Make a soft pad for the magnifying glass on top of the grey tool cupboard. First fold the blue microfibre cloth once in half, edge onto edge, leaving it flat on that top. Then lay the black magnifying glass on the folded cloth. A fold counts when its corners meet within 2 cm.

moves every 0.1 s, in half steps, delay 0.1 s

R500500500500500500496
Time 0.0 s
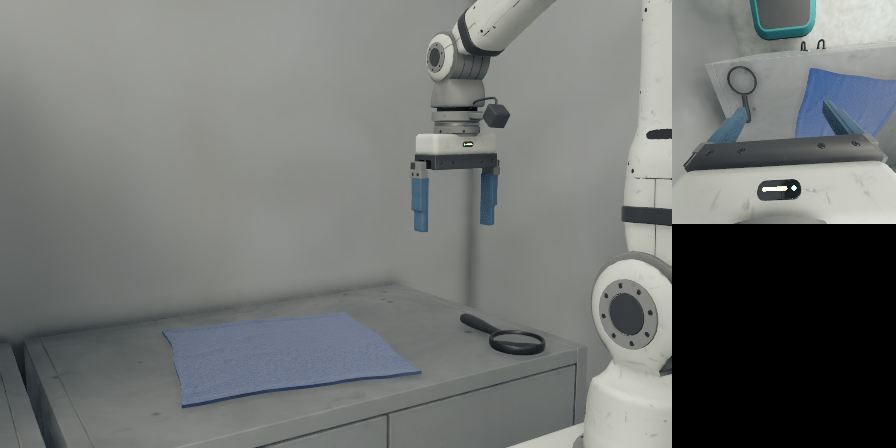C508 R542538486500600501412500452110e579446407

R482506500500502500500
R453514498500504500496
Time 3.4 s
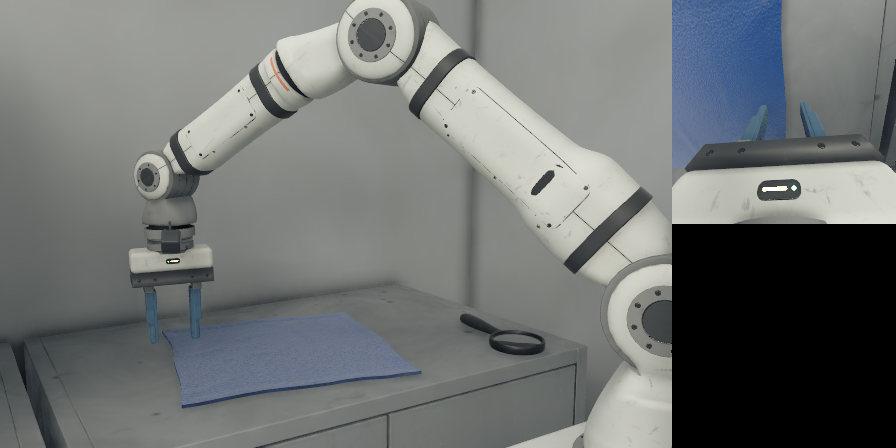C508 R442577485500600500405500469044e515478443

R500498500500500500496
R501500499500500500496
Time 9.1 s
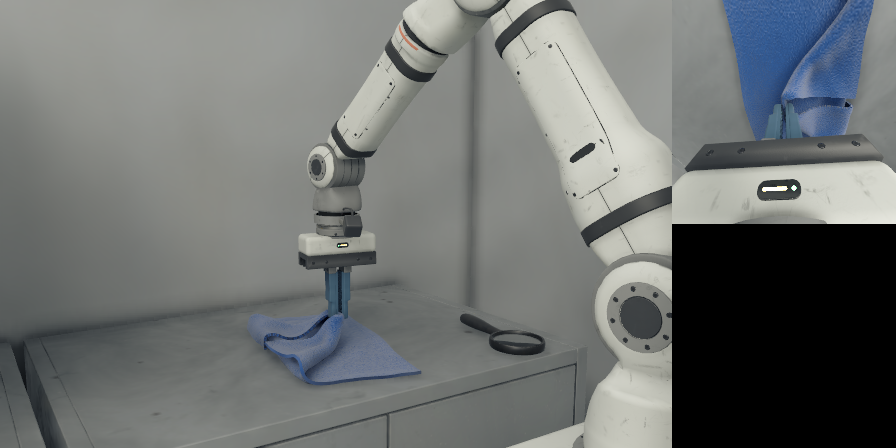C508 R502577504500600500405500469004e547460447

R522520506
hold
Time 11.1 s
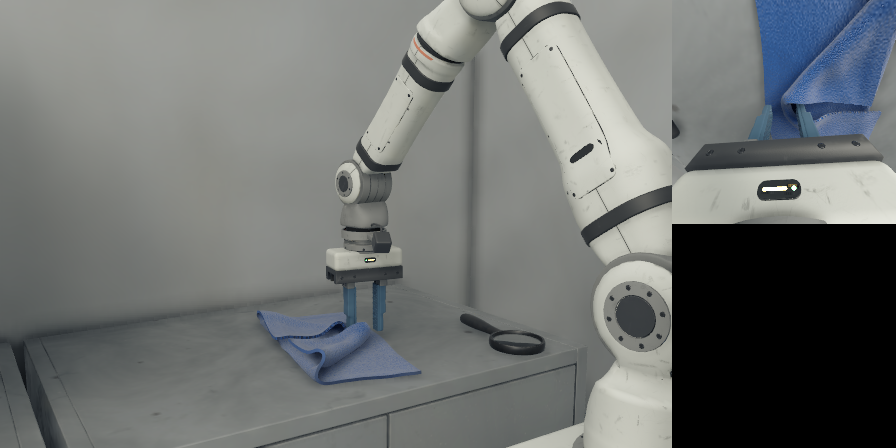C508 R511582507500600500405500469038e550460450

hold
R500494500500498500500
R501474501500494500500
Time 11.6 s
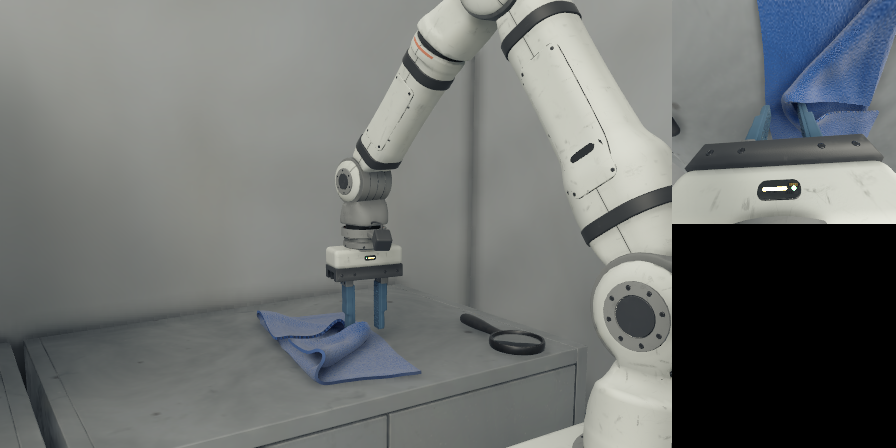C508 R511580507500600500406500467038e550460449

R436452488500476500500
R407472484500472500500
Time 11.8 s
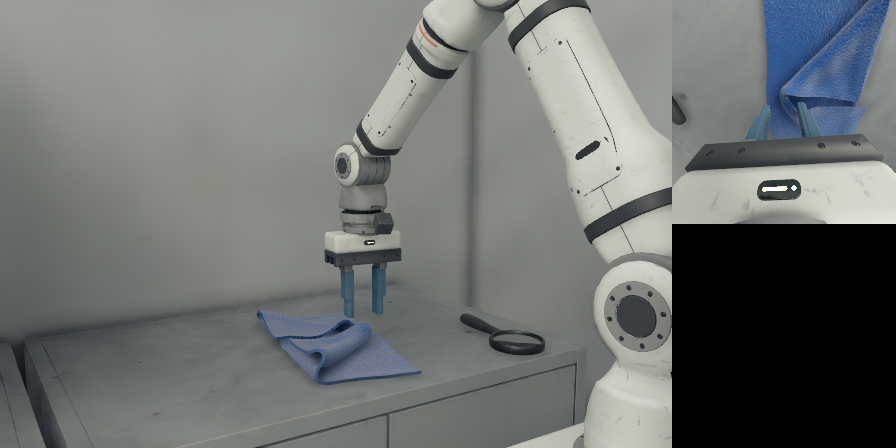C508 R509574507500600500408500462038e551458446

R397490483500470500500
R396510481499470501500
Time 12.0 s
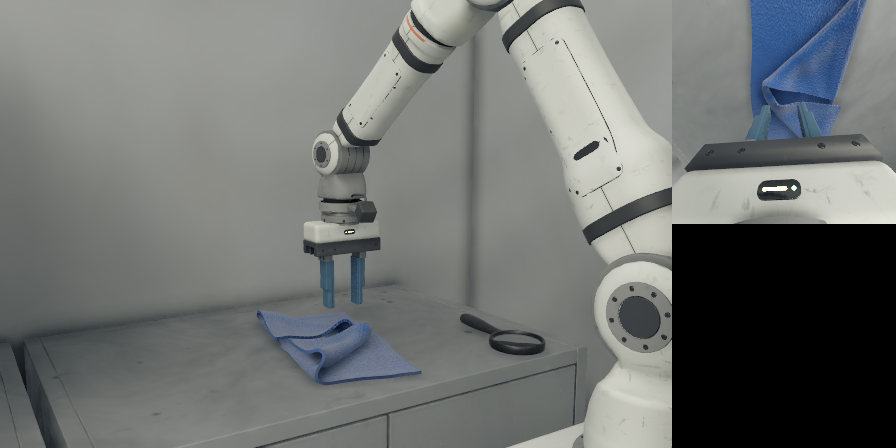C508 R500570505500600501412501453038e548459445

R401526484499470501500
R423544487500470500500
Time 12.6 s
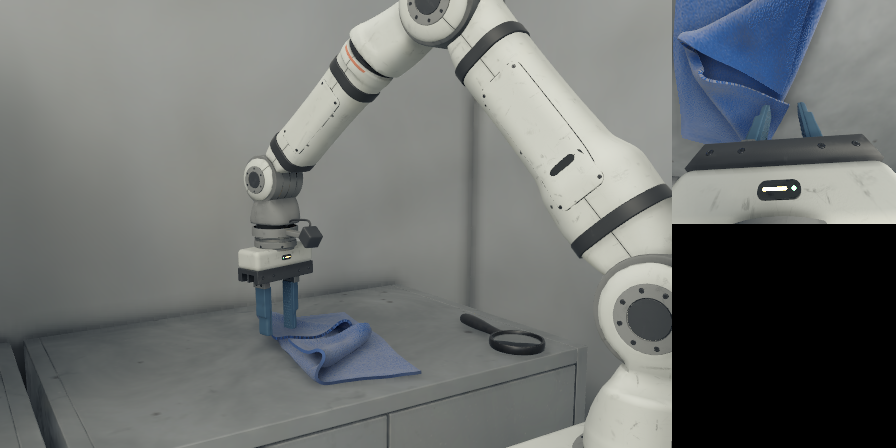C508 R477581501501600500429500429038e533468449

hold
R500500500501500501500
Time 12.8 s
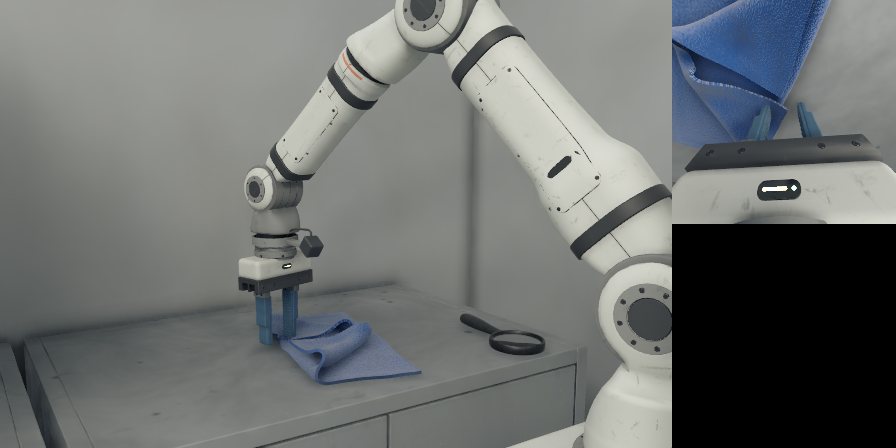C508 R477583501500600500430500428038e532469450

R500500500
hold
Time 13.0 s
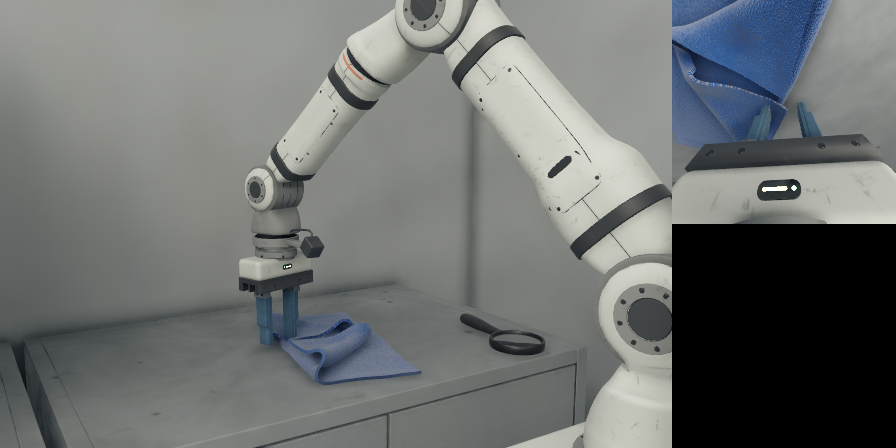C508 R478583501500600500430500429038e532469450

R501500501500500500496
R504500504
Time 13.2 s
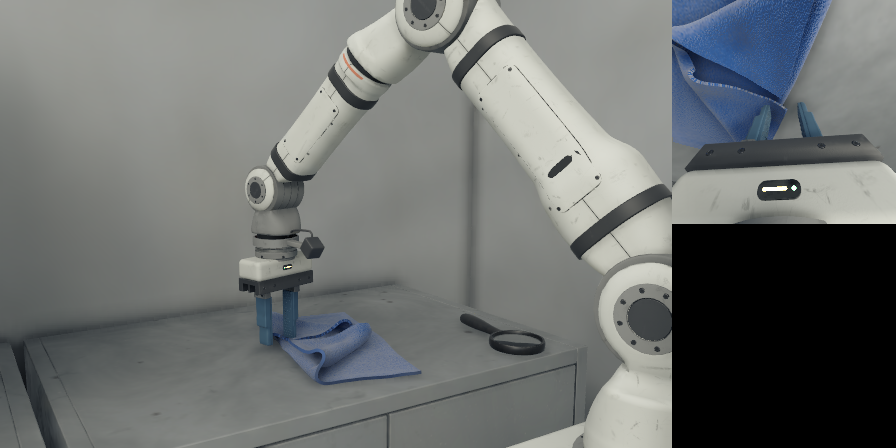C508 R478583501500600500430500428038e532469450

R506500505500500500496
R509498508500500500496
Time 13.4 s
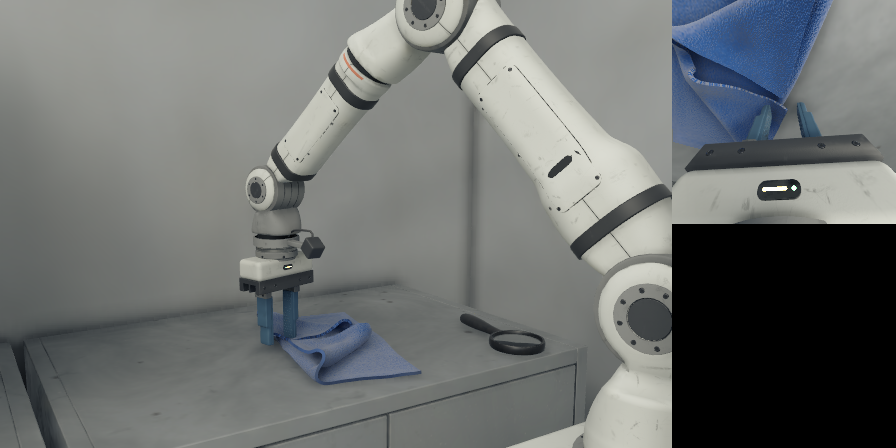C508 R478583502500600500430500428034e532469450

R509498511
R509500511500500500496
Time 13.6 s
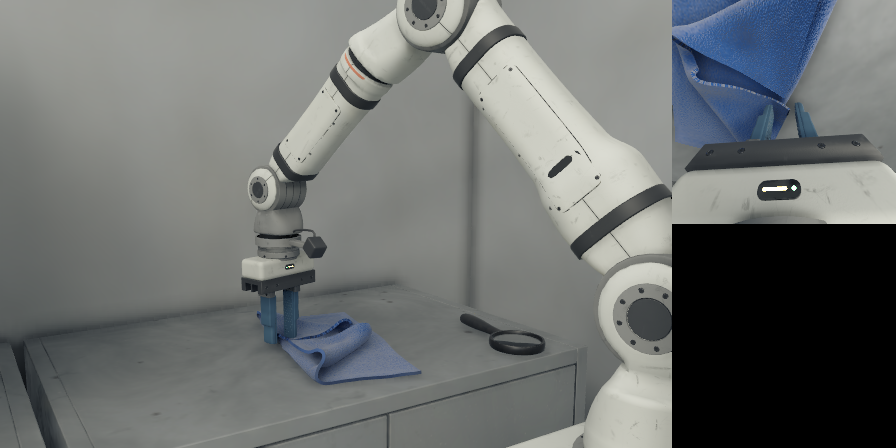C508 R479583502500600500430500428030e532469450

R509500508
R506500505500500500496
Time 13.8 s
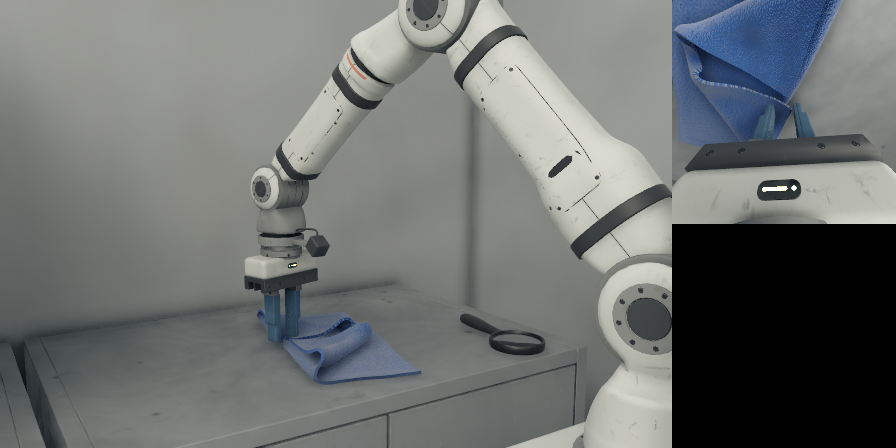C508 R480583504500600500430500428026e533469451

hold
R500500500500500500496
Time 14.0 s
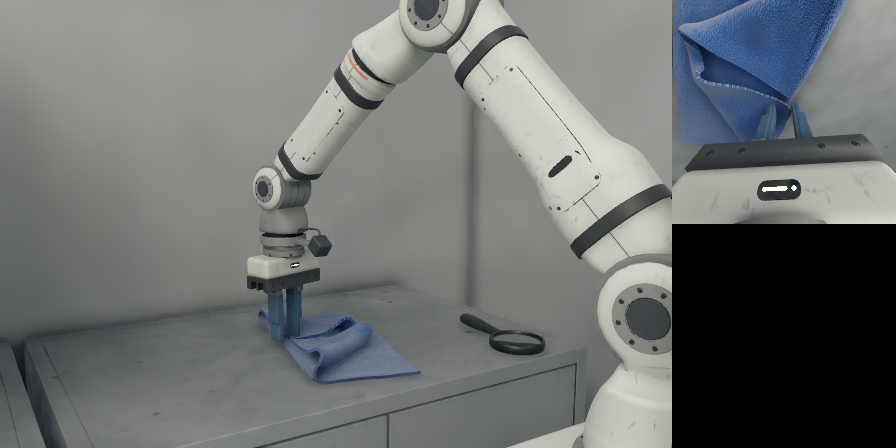C508 R480583504500600500430500428022e533469451

hold
R500500500500500500496
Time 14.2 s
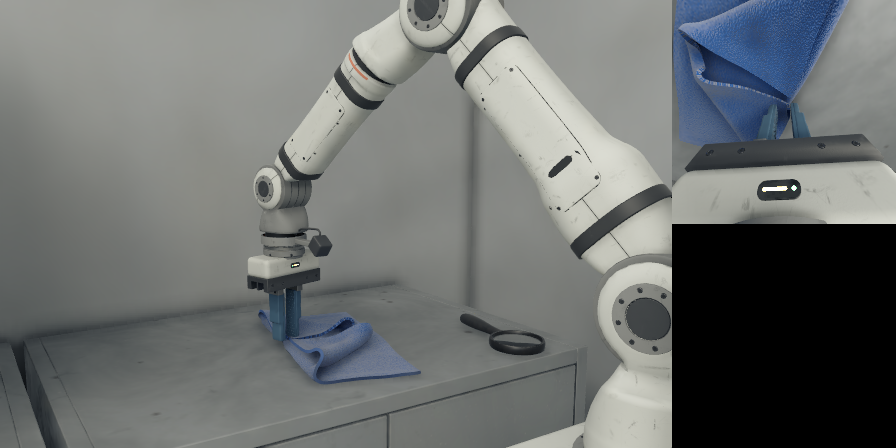C508 R480583504500600500430500428018e533469451

hold
R500500500500500500496
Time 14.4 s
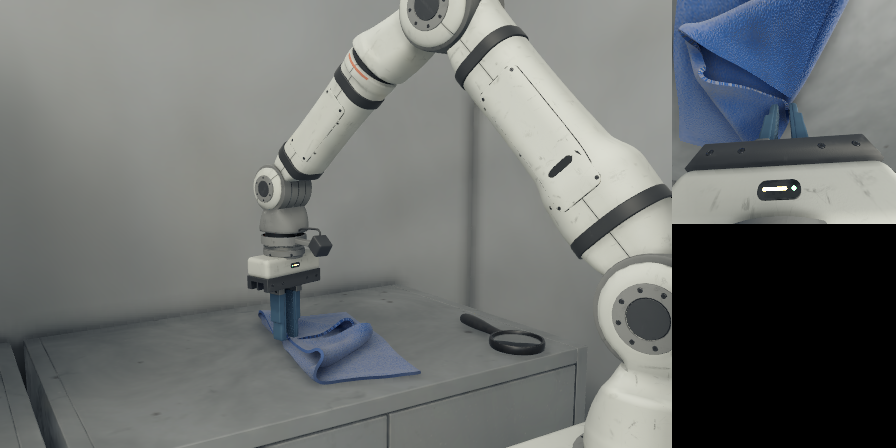C508 R480583504500600500430500428014e533469451

hold
R500500500500500500497
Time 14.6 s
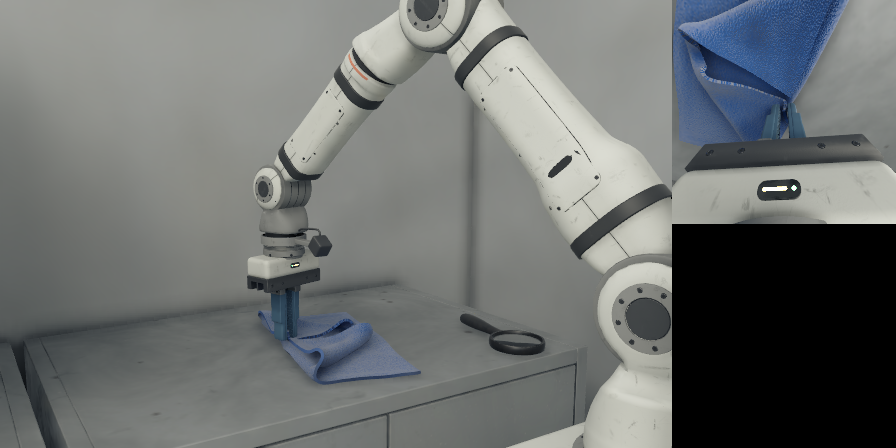C508 R480583504500600500430500428010e533469451

hold
R500500500500500500497
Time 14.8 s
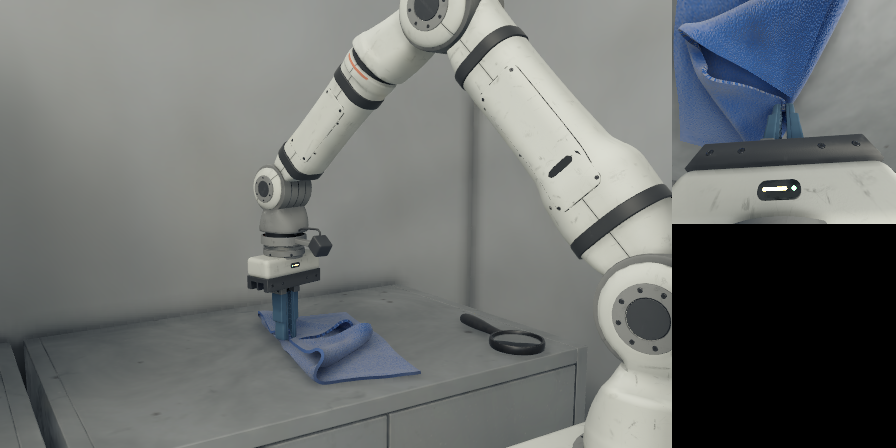C508 R480583504500600500430500428005e533469451

hold
hold
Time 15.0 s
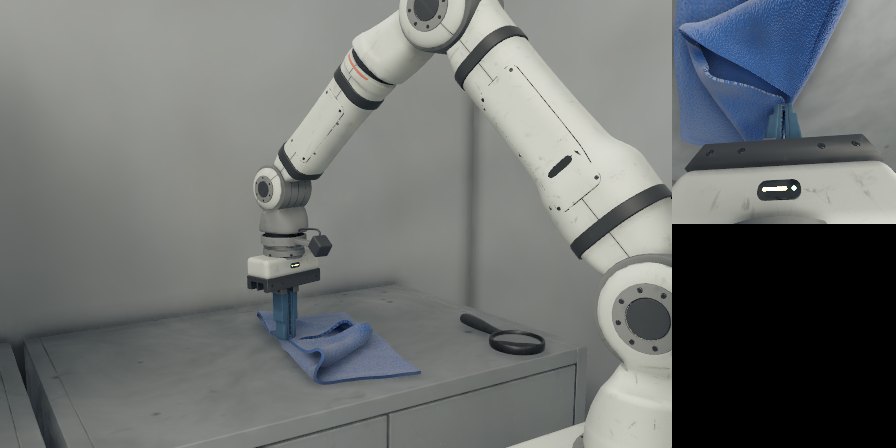C508 R480583504500600500430500428002e533469451

hold
R501492499
R501480501499500501505
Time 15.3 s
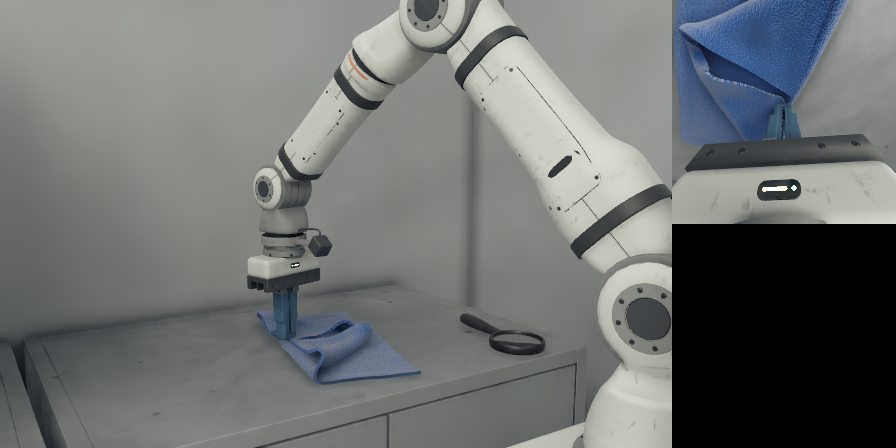C508 R480583504500600500430500428002e533469451

R505464510493498505500
R509454519486498506500
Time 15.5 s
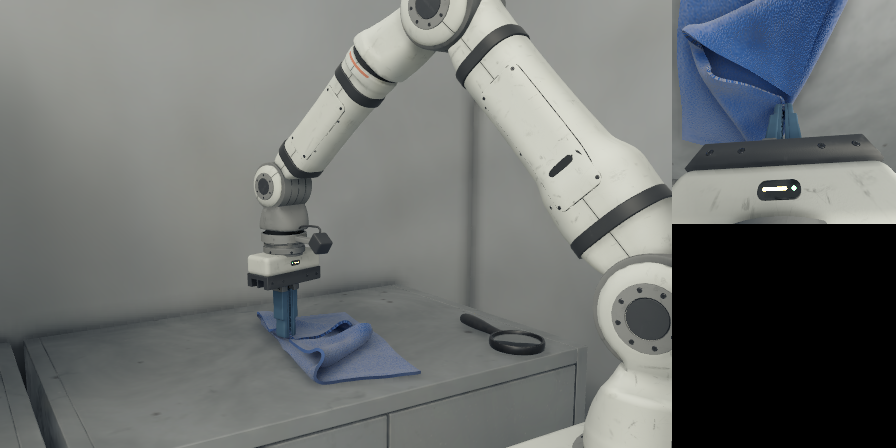C508 R480581504500600500430500428002e534468451

R517444529482496508500
R522440539481496509500
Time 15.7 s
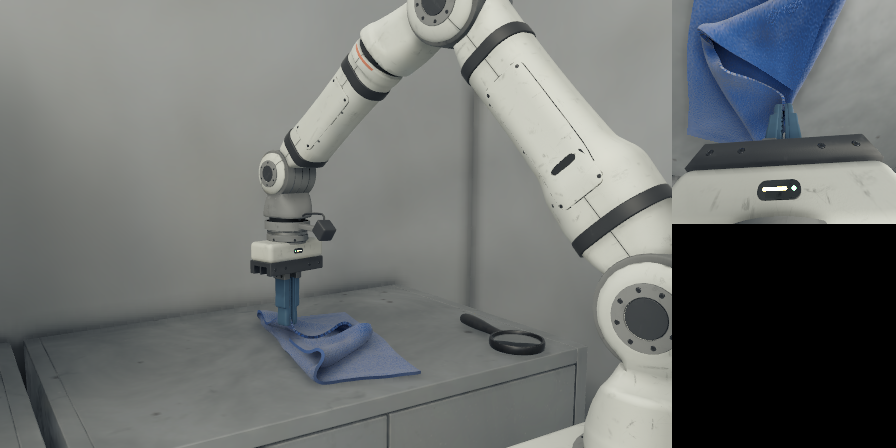C508 R481577506497600496431495428003e536467452

R527442548482496511500
R530454557482496511500
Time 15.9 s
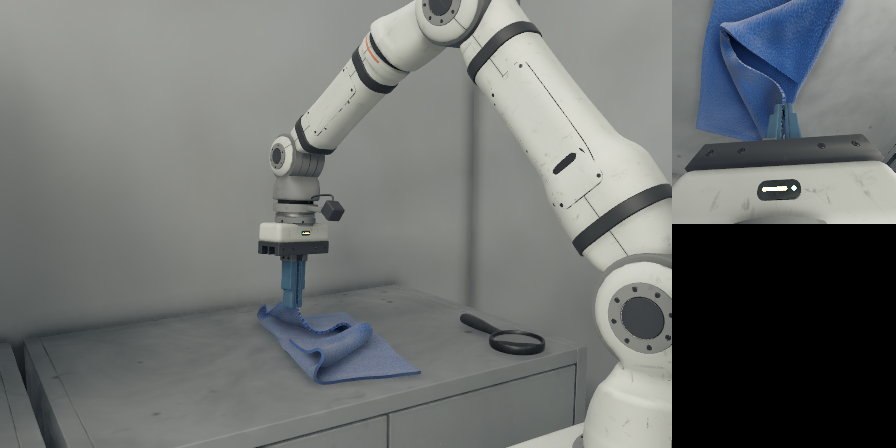C508 R484570510494599489432488427003e539467454

R533472562482496511500
R535490566481498509500
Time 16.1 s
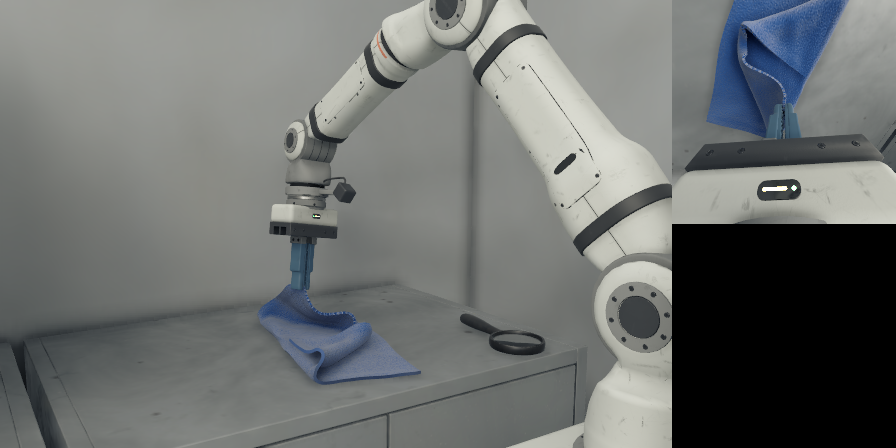C508 R487565516490598483434481427003e542468457

R535508566482498508500
R534524563483496509500
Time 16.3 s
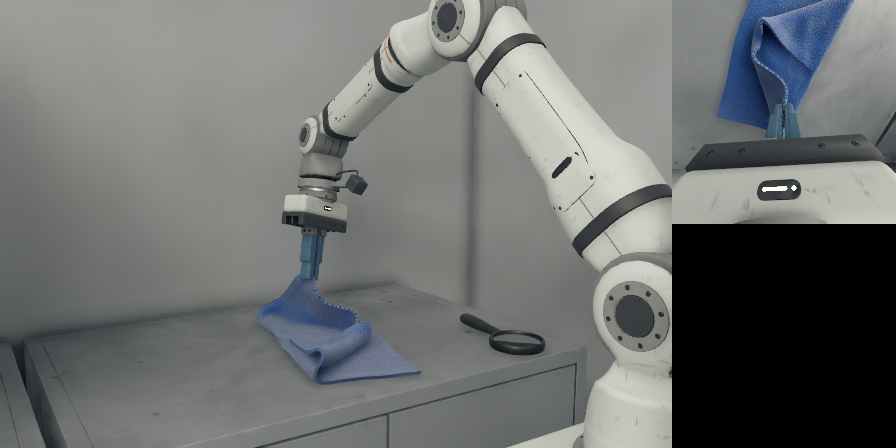C508 R490564522487596476435474428003e543472463

R533538559482496511500
R530546554482496511500
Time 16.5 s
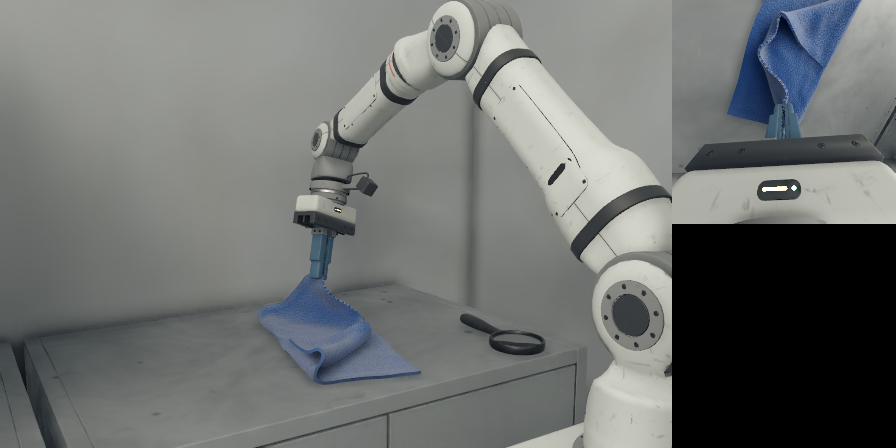C508 R494566529485594470437467429003e544477470

R525552550482496511500
R522550544483498509500
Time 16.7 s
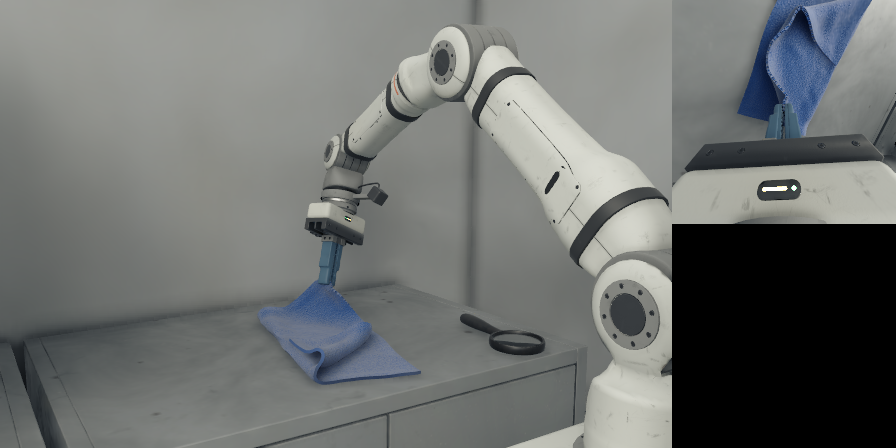C508 R497571535482591464440460431003e545484477

R520542534489498506500
R515532525494498503500
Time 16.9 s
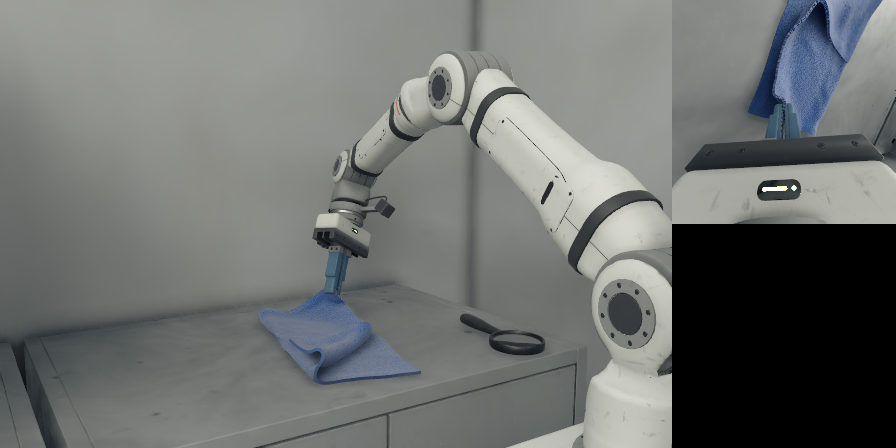C508 R500576540479588458442454433003e546491484

R508516512
hold
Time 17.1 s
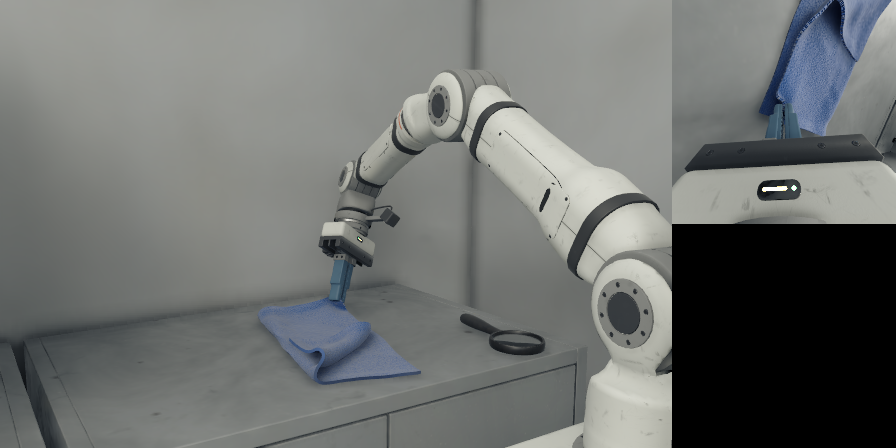C508 R501580542478587456443452433003e546496487

R500500500
hold
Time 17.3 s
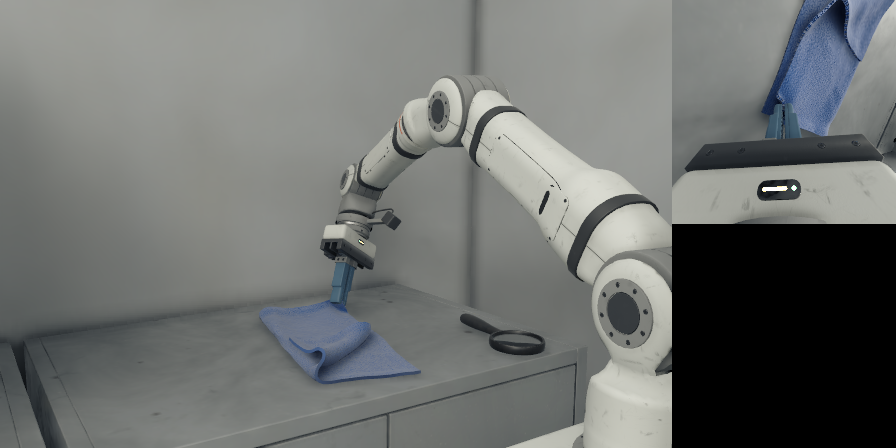C508 R502580543478587456443452433003e546497488

R500500500499500501536
hold
hold
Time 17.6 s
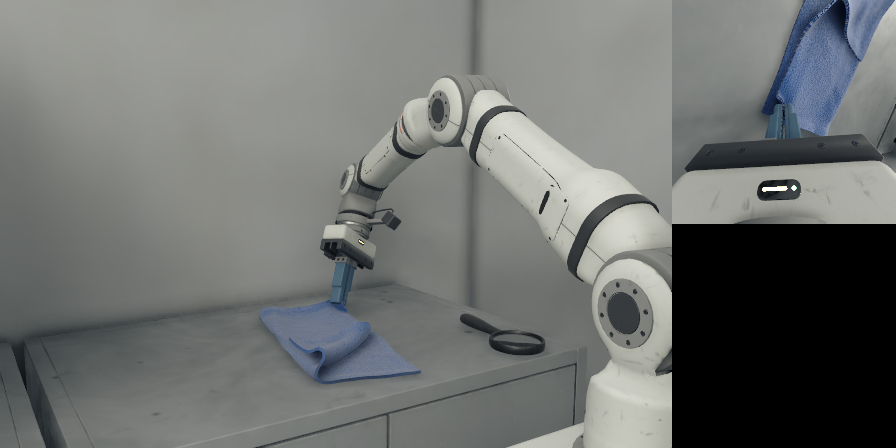C508 R502580543478587455443451434003e546497488

hold
hold
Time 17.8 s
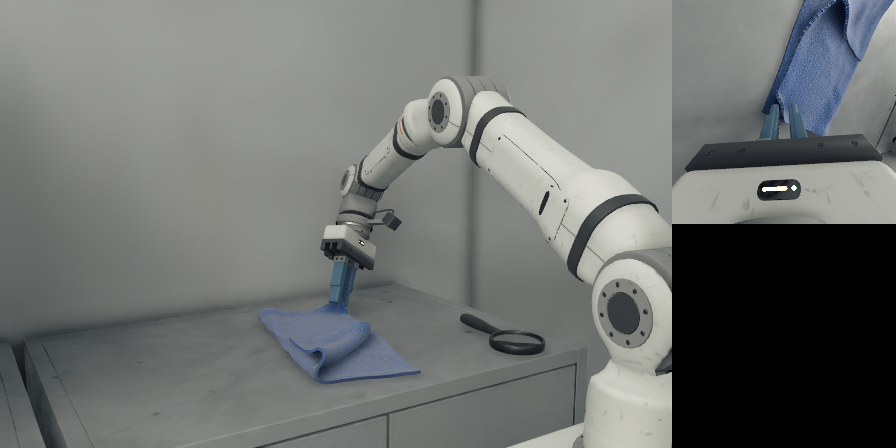C508 R502581543478586455443451434017e547497488

hold
hold
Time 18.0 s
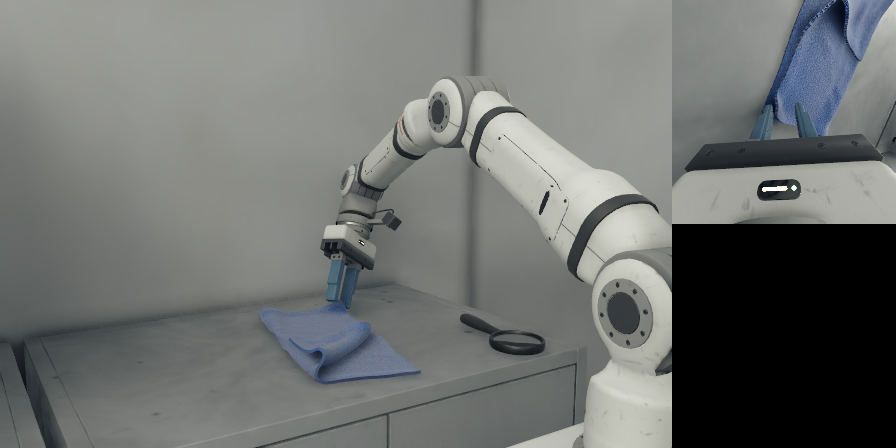C508 R502580543478586455443451434035e547497488

hold
R500498500
R503488508
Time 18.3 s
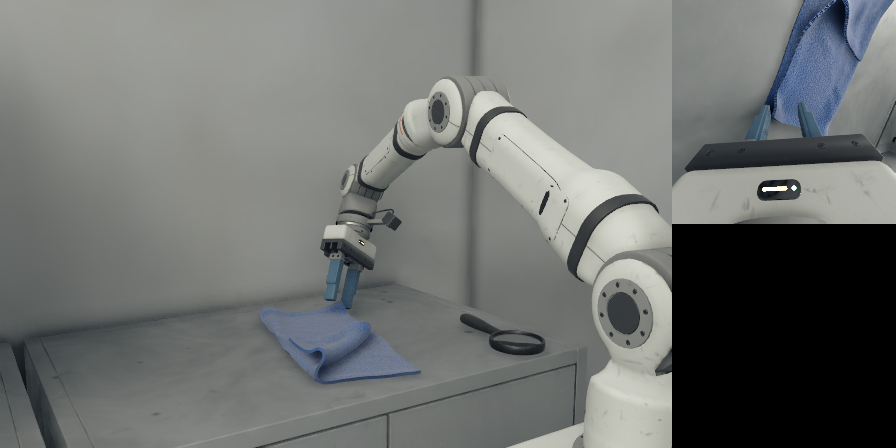C508 R502580543478586455443451434039e547497488

R508476515501502499500
R509464517504510496500
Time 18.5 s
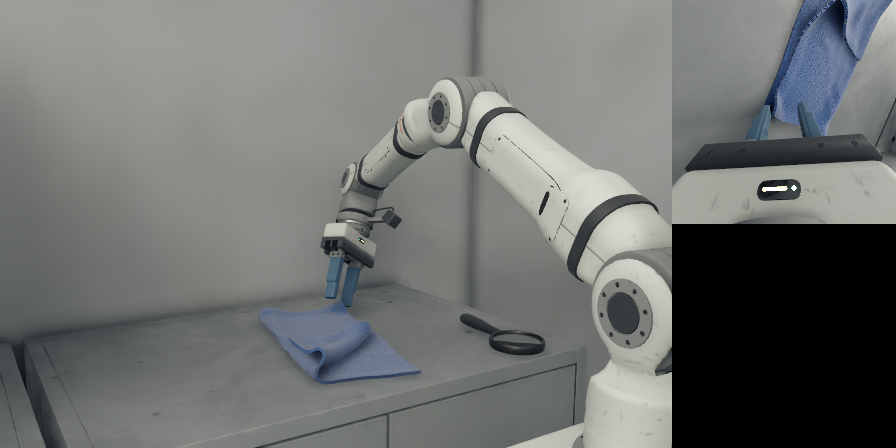C508 R502579544478587455443451434039e547498488

R505458510504520493500
R496460486505528488500
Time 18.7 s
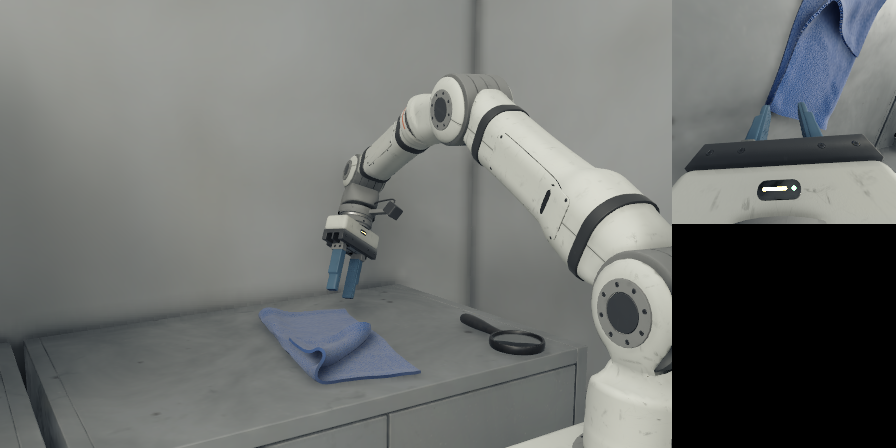C508 R503575546477588458440453436039e547497488

R485470463506532487500
R477478445508534485500
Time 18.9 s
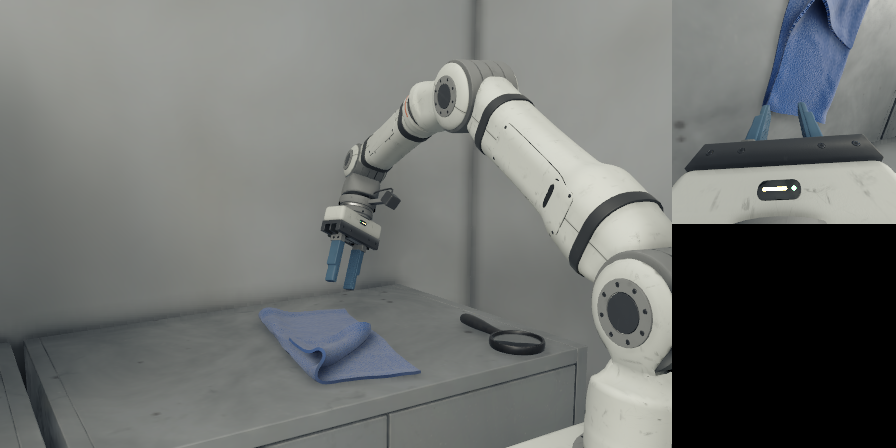C508 R502571544477589461431457442039e548492485

R477486442508534485500
R479490443508534485500
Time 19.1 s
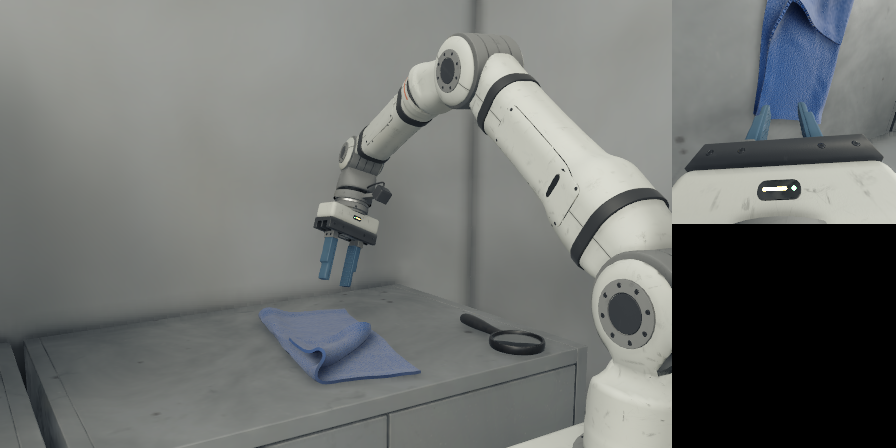C508 R500569538477591467422462450039e548484479

R477490442508534485500
R477490439508534485500
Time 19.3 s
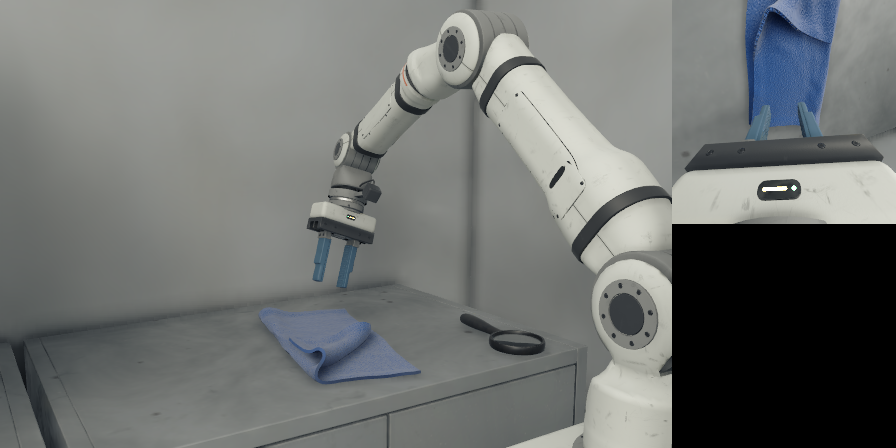C508 R497569532478593472415468459039e547478473

R477494439508534485500
R478498440508534485500
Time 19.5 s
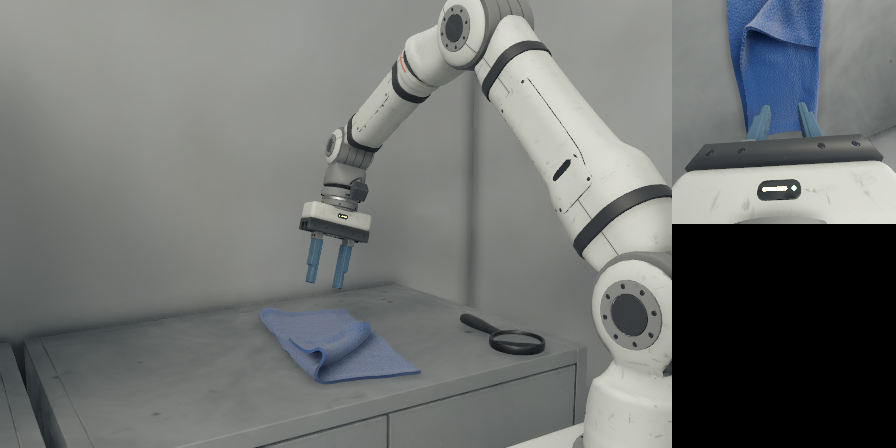C508 R495568526480595477409473469039e547473467

R478500440508534485500
R478506440508534485500
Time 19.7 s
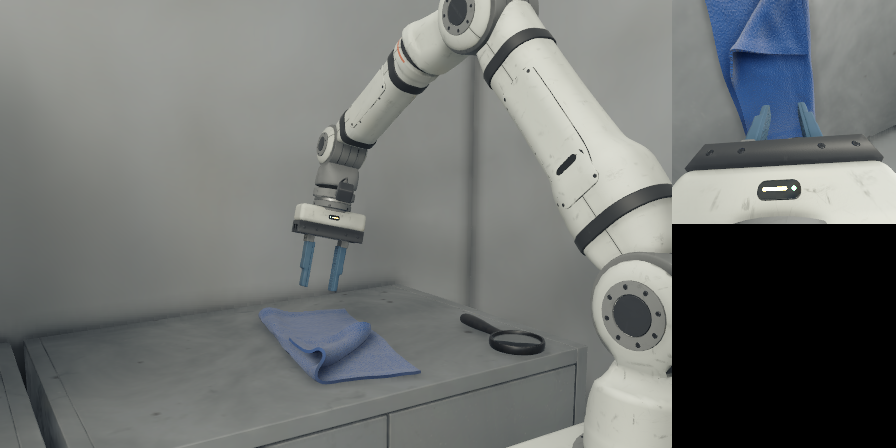C508 R493568520482597482404479480039e546468461

R478510440508534485500
R480514442506536487500
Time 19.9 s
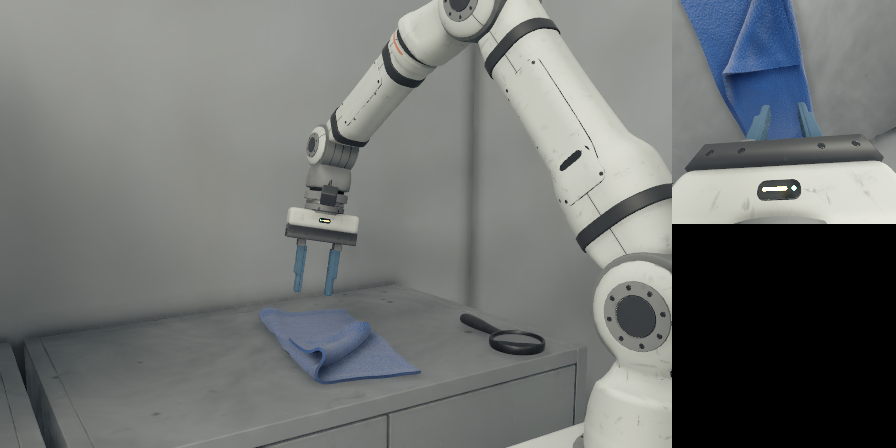C508 R490569514485598487402484492039e545465456

R481516443506536487500
R482522446508534485500
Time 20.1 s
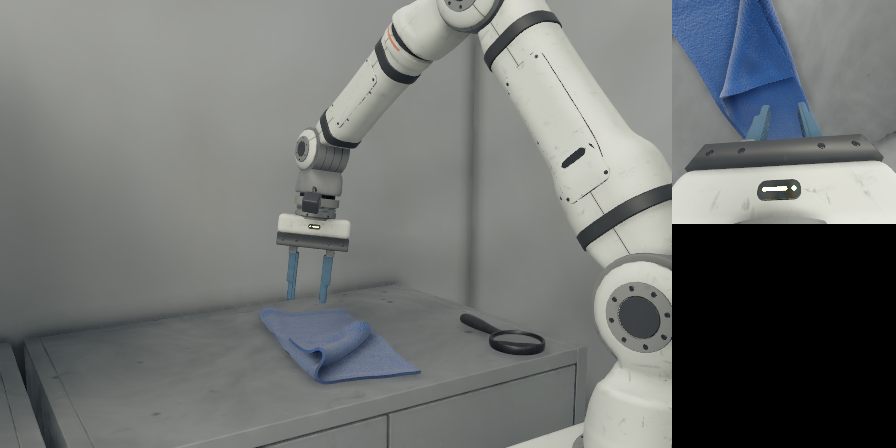C508 R488570508488599491401489504039e544463451

R482526449508534485500
R487534458508534485500
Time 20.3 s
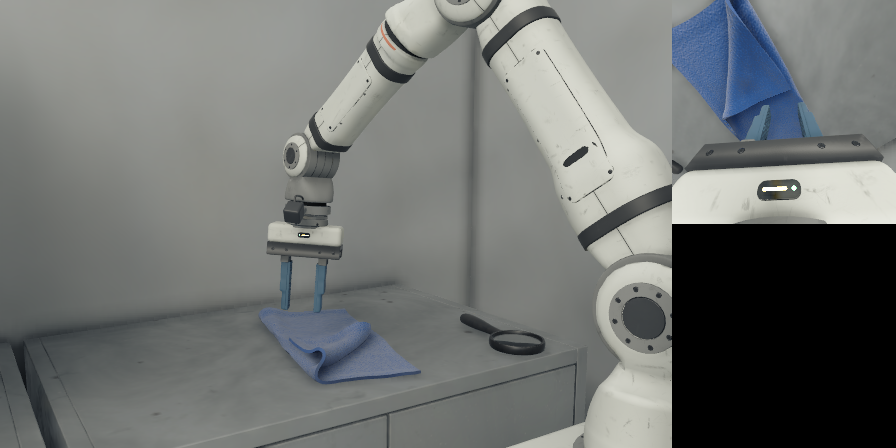C508 R486572502493600495401494516039e542462448

R493538472506532487500
R498538485505522491500
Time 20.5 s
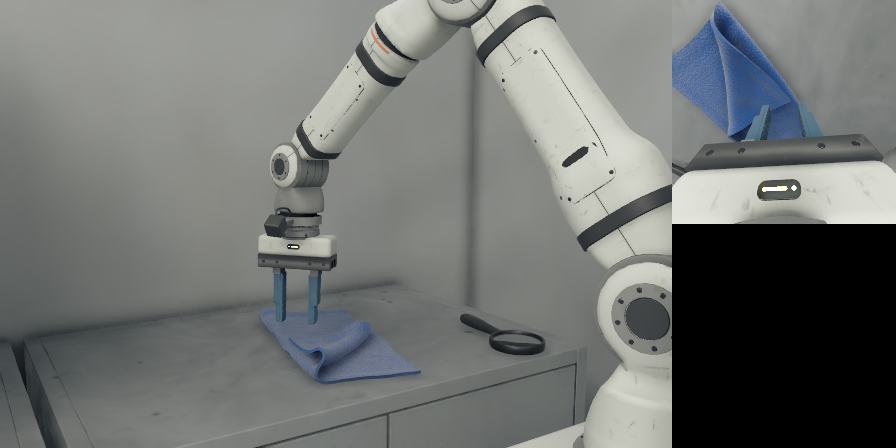C508 R485576498498600498404498528039e540462446

R498532496503510497500
R501524501
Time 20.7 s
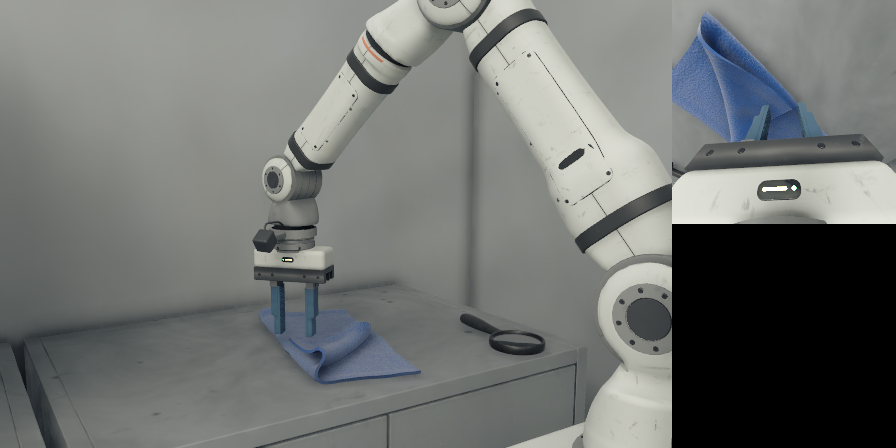C508 R484580497500600500406500534039e537464446

R501518501
hold
